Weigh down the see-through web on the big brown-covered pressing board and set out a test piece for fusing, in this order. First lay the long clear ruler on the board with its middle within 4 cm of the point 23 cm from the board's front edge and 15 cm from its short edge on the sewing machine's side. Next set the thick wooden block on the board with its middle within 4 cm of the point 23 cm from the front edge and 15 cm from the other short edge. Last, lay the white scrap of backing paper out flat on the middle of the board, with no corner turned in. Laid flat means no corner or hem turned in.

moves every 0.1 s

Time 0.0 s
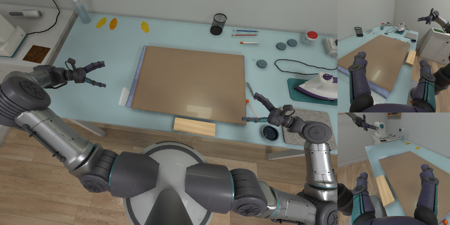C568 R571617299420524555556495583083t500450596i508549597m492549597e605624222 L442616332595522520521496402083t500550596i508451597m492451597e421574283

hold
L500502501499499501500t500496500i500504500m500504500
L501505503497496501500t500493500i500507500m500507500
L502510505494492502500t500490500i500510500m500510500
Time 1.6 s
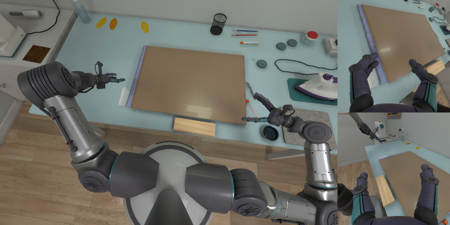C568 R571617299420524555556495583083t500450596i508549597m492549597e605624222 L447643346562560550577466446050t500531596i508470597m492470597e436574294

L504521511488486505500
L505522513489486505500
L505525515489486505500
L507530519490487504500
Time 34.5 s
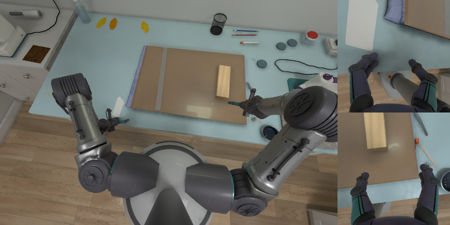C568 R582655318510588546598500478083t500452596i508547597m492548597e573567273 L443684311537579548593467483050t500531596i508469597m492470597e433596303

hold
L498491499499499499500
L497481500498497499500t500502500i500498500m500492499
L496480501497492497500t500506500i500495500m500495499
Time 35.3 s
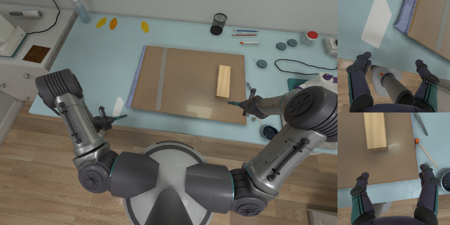C568 R582655318510588546598500478083t500452596i508547597m492548597e573567273 L440677312532581549591459508073t500542596i508459597m492457597e432587300

L495501500494484495500
L495501500494484495500
L495502500494484495500i500499500
L495502501494484495500
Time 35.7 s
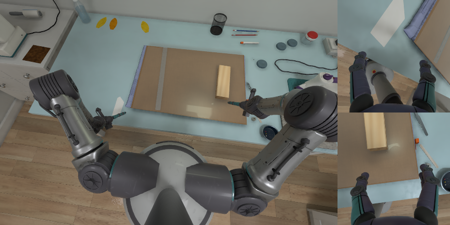C568 R582655318510588546598500478083t500452596i508547597m492548597e573567273 L438678312527583548583454533083t500550596i508451597m492451597e429586298

L495501501494483496500
L495501500494484496500
L495501500494484495500
L494501500494484495500
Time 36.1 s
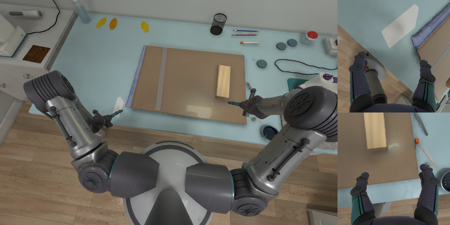C568 R582655318510588546598500478083t500452596i508547597m492548597e573567273 L435678312520586546566453559083t500550596i508451597m492451597e427585296

L495501500494484495500
L495501501494484495500
L495502501494484495500
L495504501494484495500
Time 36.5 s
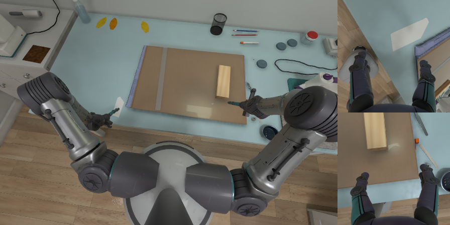C568 R582655318510588546598500478083t500452596i508547597m492548597e573567273 L433679312516589542546455576083t500550596i508451597m492451597e425585295

L495507501495484496500
L496518502496488497500
L498527503497493498500
L499525502499497499500
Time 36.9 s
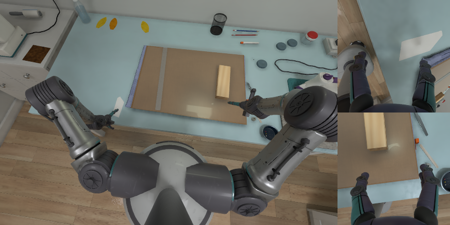C568 R582655318510588546598500478083t500452596i508547597m492548597e573567273 L432688313514591540532458585083t500550596i508451597m492451597e423591296

L500518501
R500500499 L501513501
L501510501
L500506501
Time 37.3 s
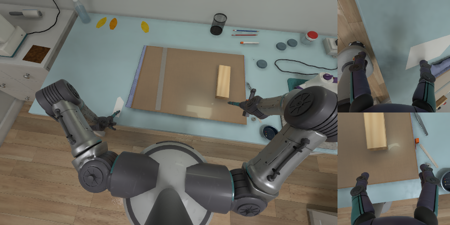C568 R582655318510588546598500478083t500452596i508547597m492548597e573567273 L432693314514591540532458585083t500550596i508451597m492451597e423598298

hold
hold
L500500496
L499500492t500498501
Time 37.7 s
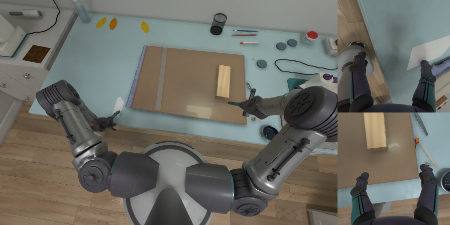C568 R582655318510588546598500478083t500452596i508547597m492548597e573567273 L432693313514590540532457585083t500551595i508451597m492451597e423599298

L499500490
L499500490
L499501490t500497501
L499500491
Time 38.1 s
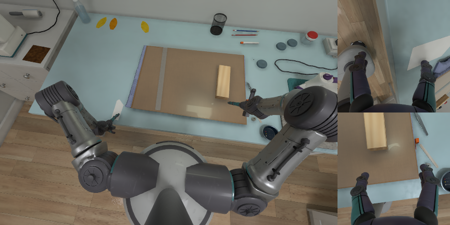C568 R582655318510588546598500478083t500452596i508547597m492548597e573567273 L431694309514590540532457585083t500552595i508451597m492451597e422599298

L499500494
Lt500496502
hold
hold
L500500495
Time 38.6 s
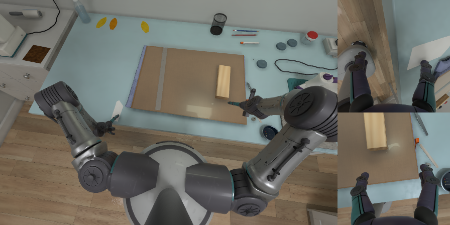C568 R582655318510588546598500478083t500452596i508547597m492548597e573567273 L431693308514590540532457585083t500551595i508451597m492451597e422599297

L499500491t500495502
L498501488
L499501488t500495502
L499501487
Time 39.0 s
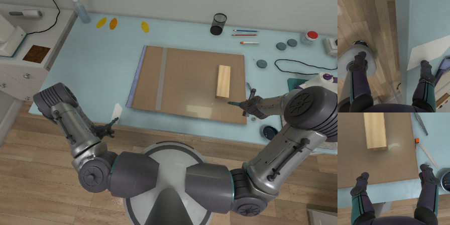C568 R582655318510588546598500478083t500452596i508547597m492548597e573567273 L431694304514590541532457585083t500552595i508451597m492451597e421600297

L498500488499500500500t500494502
L498500488
L499500489t500493502e494502495
L500497493
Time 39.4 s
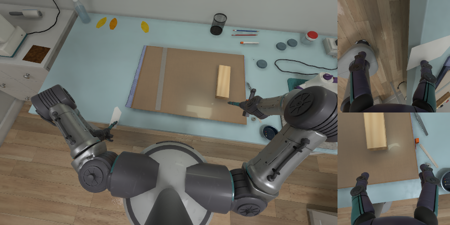C568 R582655318510588546598500478083t500452596i508547597m492548597e573567273 L430693298514591540532458585083t500551595i508451597m492451597e419600295

L500494498500500500500i500502500m500502500
L499495501503500499500i500503501m500503501
L499497502507500497500t500492502i500508502m500509502
L499499503511500496500t500500499i500502500m500502500
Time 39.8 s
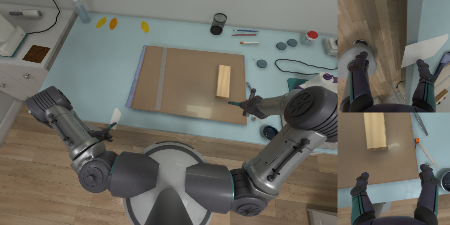C568 R582654318510588546598500478083t500452596i508547597m492548597e573567273 L430691298516588544531453583078t500544598i508454598m492454598e416600293

L499499504515500495500t500498498i500504499m500504499
L499498505517500494500t500497498i500505499m500505499
L499498505518500493500t500492499i500508499m500509499
L499498505518500493500t500491500i500510500m500510500
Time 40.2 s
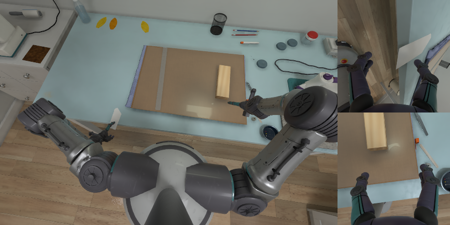C568 R582654318510588546598500478083t500452596i508547597m492548597e573567273 L430690301523573564526432569066t500539596i508461597m492462597e409605285

L500499505517500494500t500492500i500510500m500511500
L500499505517500494500t500494500i500511500m500511500
L499498505518500494500t500495500i500511500m500510500
L498498504516500494500t500495500i500511500e497518490
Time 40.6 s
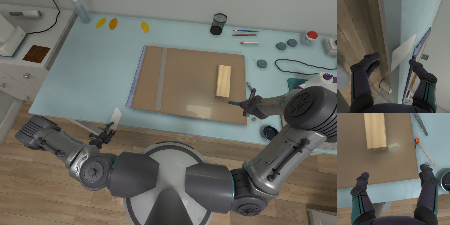C568 R582654318510588546598500478083t500452596i508547597m492548597e573567273 L430689303529552580518415549046t500531596i508473597m492474597e404613276

L499499503513500495500t500494500i500505500m500505500
L500500503509500497500t500493500i500505500m500505500
L500500502505500498500t500496500m500505500
Lt500495500
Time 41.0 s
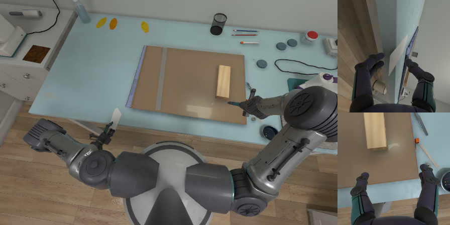C568 R582655318510588546598500478083t500452596i508547597m492548597e573567273 L429689305531538587513408536033t500524596i508480597m492480597e404619276

L500500500501500500500t500496499i500504499m500503499
Lt500489497i500508497m500507498
Lt500498500i500500499m500500499
Li500501501m500500501
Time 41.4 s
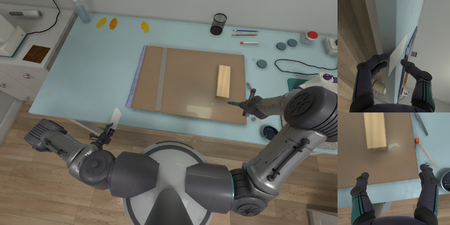C568 R582655318510588546598500478083t500452596i508547597m492548597e573567273 L429689305531538587513407535020t500516595i508486596m492485596e405619276

L501499500t500499501i500502501m500502501
L501499499t500496501
Lt500495500i500505500m500505500
Lt500495500i500505500m500505500
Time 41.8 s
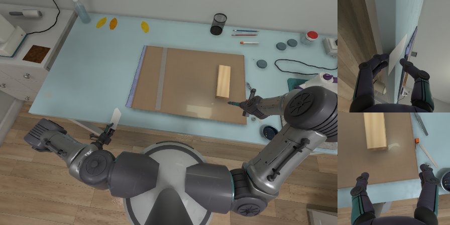C568 R582655318510588546598500478083t500452596i508547597m492548597e573567273 L429689304531538587513407535017t500515596i508487597m492486597e405619276

Lt500494500i500505500m500505500
Lt500495500i500505500m500505500
Lt500495500i500505500m500505500
Lt500495500i500505500m500505500
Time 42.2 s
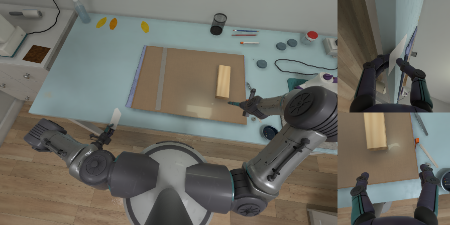C568 R582655318510588546598500478083t500452596i508547597m492548597e573567273 L429689304531538587513407535005t500509596i508493597m492492597e405619276

Lt500495500i500505500m500505500
Lt500495500i500505500m500505500
Lt500494500i500505500m500505500
Lt500494500i500506500m500506500
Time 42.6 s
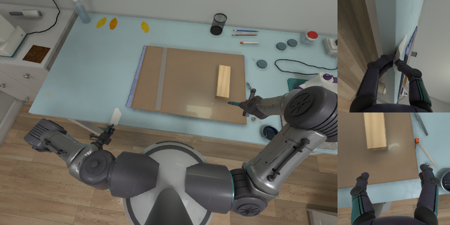C568 R582655318510588546598500478083t500452596i508547597m492548597e573567273 L429689304531538587513407535000t500505597i508497598m492496598e405619276

Lt500494499i500505499
Lt500494497i500506498m500505498
Lt500493496i500507497m500506497
L500498500
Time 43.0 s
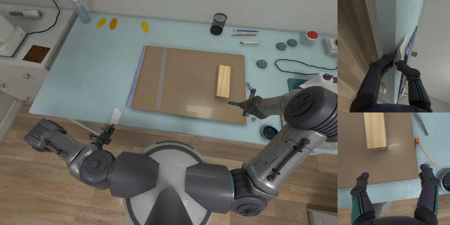C568 R582655318510588546598500478083t500452596i508547597m492548597e573567273 L429689304531538587513407535000t500505598i508497599m492497598e405619276

L499488501t500492497
L500479500
L503474500e494476494
Re500500500 L503471501500501499500e505473515
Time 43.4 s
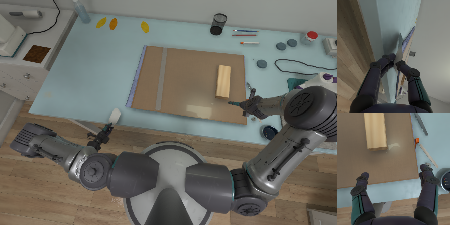C568 R582655318510588546598500478083t500452596i508547597m492548597e573567273 L430682305531538587513407535000t500505598i508498598m492497598e402612272

L504469506500502500500
L508468511500505500500
L511471513500506500500
L511479513501506500500
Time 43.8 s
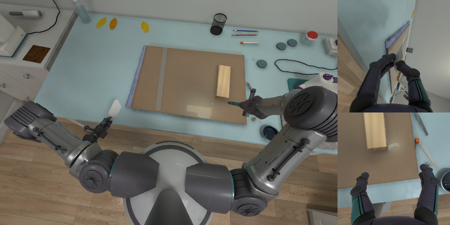C568 R582655318510588546598500478083t500452596i508547597m492548597e573567273 L432670308536538585515407535000t500504598i508498598m492497598e408598283

L509488510500504500500
L504495505500502500500
hold
hold
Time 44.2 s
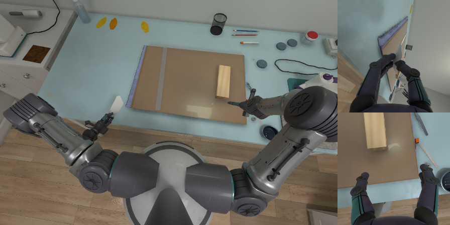C568 R582655318510588546598500478083t500452596i508547597m492548597e573567273 L435665311540538584517407534000t500504598i508498598m492497598e411595285

hold
L507500504501502502500
L516500509503504504500
L527499516505507507500
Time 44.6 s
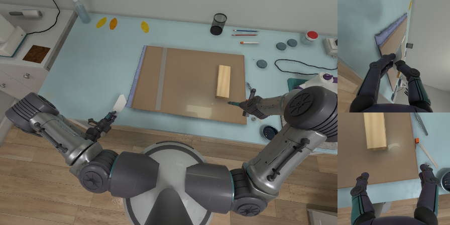C568 R582655318510588546598500478083t500452596i508547597m492548597e573567273 L440665314542537583522407530000t500504598i508498598m492497598e411595286

L535499521507509510500e511505514
L540500524508511512500e517506520
L542500525508511512500e522505523
L543499525508511512500e528503525
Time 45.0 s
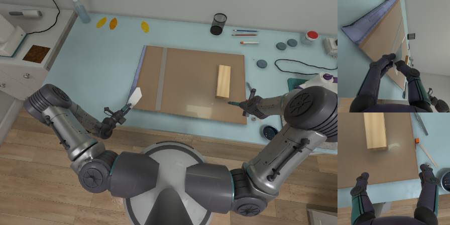C568 R582655318510588546598500478083t500452596i508547597m492548597e573567273 L458665324549535580541410514000t500504598i508498598m492497598e418597294

L544499525508511513500
L544500525508511513500
L543500525509512512500
L543500525509512512500
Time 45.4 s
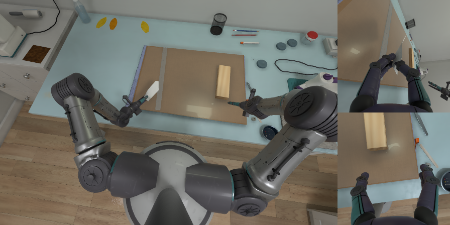C568 R582655318510588546598500478083t500452596i508547597m492548597e573567273 L475665334555535576557418497000t500504598i508498598m492497598e433598303

L543499526508511512500
L543499525508511512500
L543500525508511512500
L544500525508511513500
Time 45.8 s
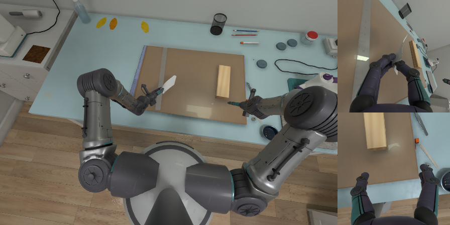C568 R582655318510588546598500478083t500452596i508547597m492548597e573567273 L496666346562537570569433474000t500504598i508498598m492497598e450597308

L544500526509511513500
L543500526509511512500
L541501525508511512500
L538502523507510511500
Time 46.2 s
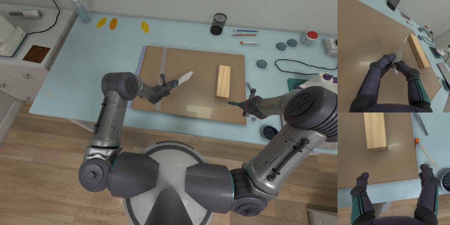C568 R582655318510588546598500478083t500452596i508547597m492548597e573567273 L513666356565539565574448457000t500504598i508498598m492497598e465600309

L534504521507509510500
L528511519507507508500
L521517516506506507500
L514520511504504505500
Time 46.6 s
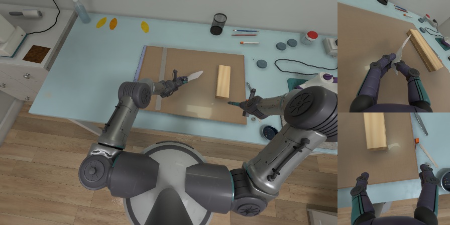C568 R582655318510588546598500478083t500452596i508547597m492548597e573567273 L526672364567542561574464443000t500504598i508498598m492497598e474611307

L508520508503502503500
L504517504
L501513501
L500507500
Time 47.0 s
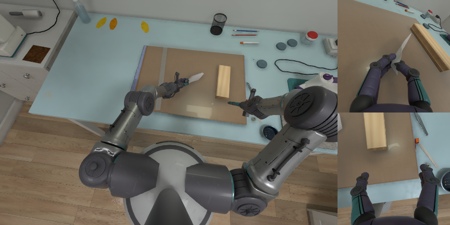C568 R582655318510588546598500478083t500452596i508547597m492548597e573567273 L528678366567542561574466442000t500504598i508498598m492497598e476622305

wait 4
Lt500494497i500505498
Lt500497498i500502498m500503498
L500500500t500502499i500497499m500497499
Lt500506499i500493499m500494499
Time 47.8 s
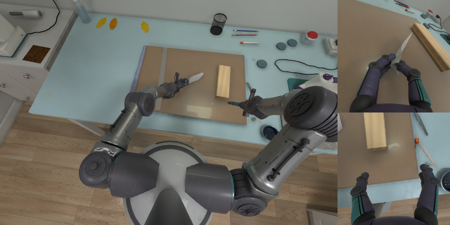C568 R582655318510588546598500478083t500452596i508547597m492548597e573567273 L528679366567542561574466442000t500505597i508497598m492496597e476623305

Lt500506499i500492499m500493499
Lt500505499
Li500497500m500497500
Lt500501500m500499500
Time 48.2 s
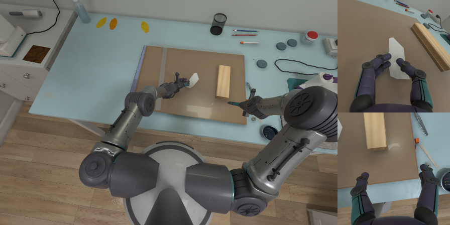C568 R582655318510588546598500478083t500452596i508547597m492548597e573567273 L528679366567542561574466442008t500510596i508491597m492491597e476623305

Lt500502500i500499500m500499500
Lt500504500i500496500m500496500
hold
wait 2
Lt500504500i500496500m500496500
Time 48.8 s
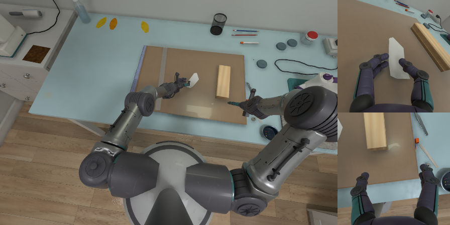C568 R582655318510588546598500478083t500452596i508547597m492548597e573567273 L528679366567542561574466442016t500514596i508487597m492487597e476623305

L500499500i500496500m500496500
hold
hold
hold
L499499499t500501500i500499500m500498500
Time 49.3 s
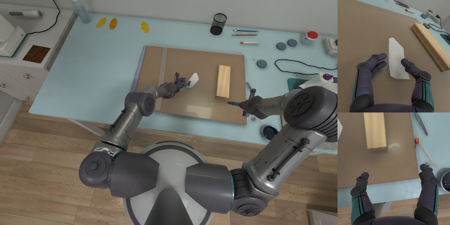C568 R582655318510588546598500478083t500452596i508547597m492548597e573567273 L528679366567542561574466442023t500518596i508483597m492483597e476623305

L495498495i500499500
L490496490t500501500m500499500
L486494487
L485493486
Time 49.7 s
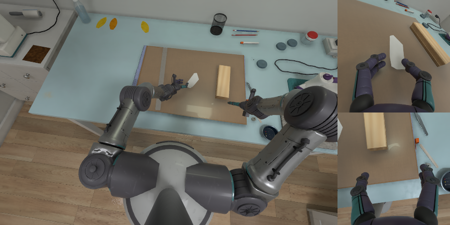C568 R582655318510588546598500478083t500452596i508547597m492548597e573567273 L523677361567542561574466442026t500519596i508482597m492482597e474616307

L487494488
L490496490
L494498494
hold
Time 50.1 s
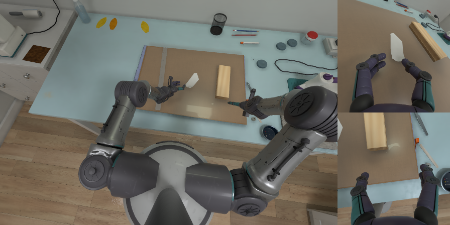C568 R582655318510588546598500478083t500452596i508547597m492548597e573567273 L519676358567542561574466442026t500519596i508482597m492482597e472610308

hold
hold
L502500501501501503500t500496500i500504500m500503500
L504499501502503507500t500495500i500506500m500505500
L507498502502505510500t500495500m500505500
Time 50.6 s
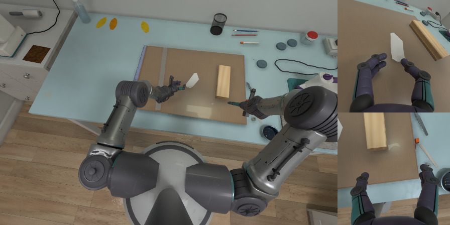C568 R582655318510588546598500478083t500452596i508547597m492548597e573567273 L520676358567544560574469440023t500517596i508484597m492483597e473610308

L509498502503506513500t500495500i500506500m500505500
L509498502504507515500t500495500i500506500m500505500
L510498502503507516500t500495500m500505500
L511497502503507516500t500499500i500502500m500501500
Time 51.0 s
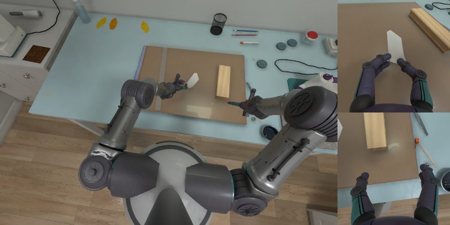C568 R582655318510588546598500478083t500452596i508547597m492548597e573567273 L524675359561556556572489431009t500510596i508491597m492489597e478607306

L511498502503508516500t500497499i500503499m500502499
L511499502503508516500t500498500i500501500m500501500
L510499502504507516500t500498499i500502499
L509500502504506514500m500501500
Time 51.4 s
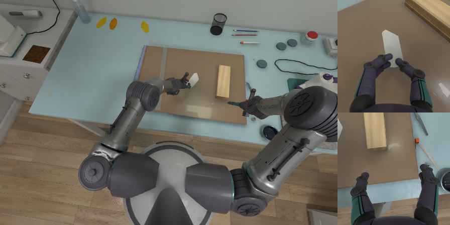C568 R582655318510588546598500478083t500452596i508547597m492548597e573567273 L529675360553567553564510424005t500508596i508493597m492491597e482607304

L508502502503505512500t500500501i500499500m500502500
L505507501501504508500t500500501i500499500
L502511501501502504500
L500513500
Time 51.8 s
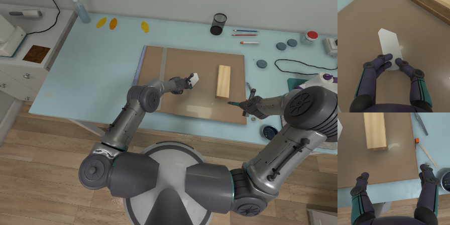C568 R582655318510588546598500478083t500452596i508547597m492548597e573567273 L531677361547571552558519421004t500508596i508493596m492492597e481613304

L500513500t500502500i500498500m500498500
L499510500t500503500
L499506500t500502500
L501503499t500504500i500496500m500496500
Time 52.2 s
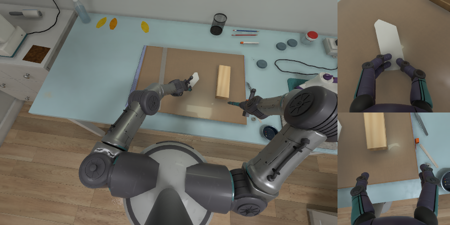C568 R582655318510588546598500478083t500452596i508547597m492548597e573567273 L531682361547571552558520421007t500510596i508491596m492491597e481618304

L501502500t500501500i500498500m500498500
L500501500t500504500i500495500m500496500
Lt500504500m500496500
L500500499
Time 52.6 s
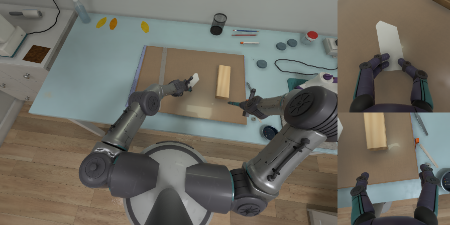C568 R582655318510588546598500478083t500452596i508547597m492548597e573567273 L531683361547571552558520421013t500512596i508488596m492488597e481619304

Lt500503500
hold
Lt500503500
hold
Lt500503500
L500500500
Lt500503501
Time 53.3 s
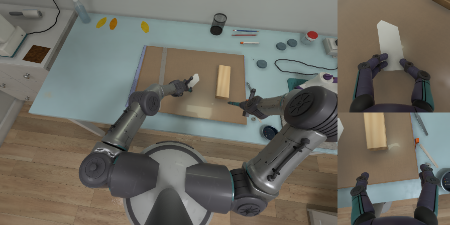C568 R582655318510588546598500478083t500452596i508547597m492548597e573567273 L531683361547571552558520421019t500515595i508486596m492485597e481619304

hold
L500499499
L500491498
L499484495500501500500
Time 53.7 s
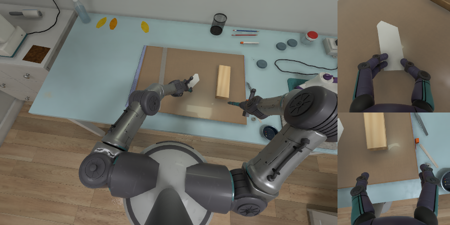C568 R582655317510588546598500478083t500452596i508547597m492548597e573567273 L531682360547571552557520421021t500517596i508486596m492485597e482617304

L492480490t500499500
L485480487t500498500e517457490
L483482489
L487487491500499500500
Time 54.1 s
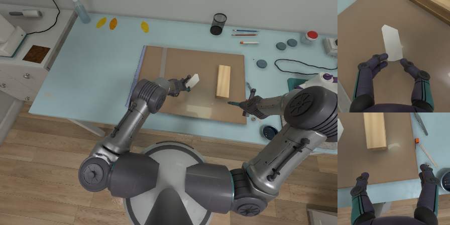C568 R582655318510588546598500478083t500452596i508547597m492548597e573567273 L526674356548571552557520420019t500516596i508486596m492485597e488601301

L493493494
L498498497
hold
hold
